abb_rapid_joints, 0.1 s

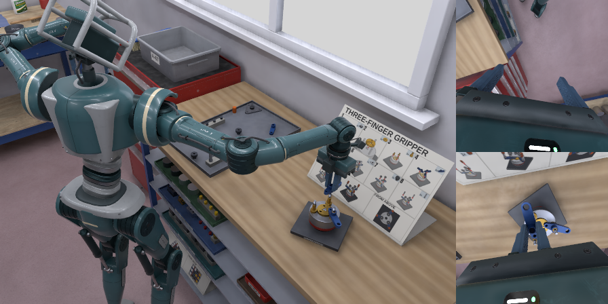R joints 88 112 -85 65 -91 93 -17, 141 -756 152, 0 0 -100, -50 -87 0, 17. L joints 118 64 -88 124 -65 104 -91, 331 248 287, 0 0 -100, -42 91 0, 110. Torso joints 465. Base. Camera -896 -809 1023, 75 29 -60, 36 -93 -1
T_ROB_R: MoveAbsJ [88.2,112.3,-85.4,65.4,-90.5,93.0,-17.1], vmax, fine, tool0;
T_ROB_R: g_MoveTo 16.8;
T_ROB_L: MoveAbsJ [117.6,64.0,-88.4,124.2,-64.7,104.4,-91.4], vmax, fine, tool0;
T_ROB_L: g_MoveTo 110.0;
Set_torso [464.8];
Set_base [0.0,0.0,0.0];

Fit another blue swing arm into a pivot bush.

T_ROB_R: MoveAbsJ [88.1,112.4,-85.7,65.3,-90.4,92.7,-16.8], vmax, fine, tool0;
T_ROB_R: g_MoveTo 0.0;
